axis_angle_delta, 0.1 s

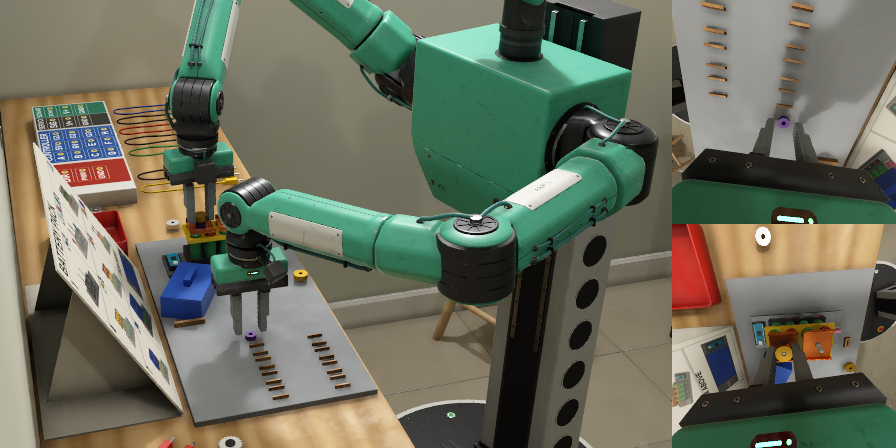R 539 -249 960, 0 0 -100, -98 20 0, 23. L 592 -3 886, 0 0 -100, 95 -31 0, 28. Camera 1294 1138 1767, -53 -71 -46, -81 59 3

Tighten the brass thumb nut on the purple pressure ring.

right position: 0.1 0.0 0.1; rotation: 0.01 0.02 -1.00 4.0; gripper: 1.9
left position: 0.0 0.0 0.0
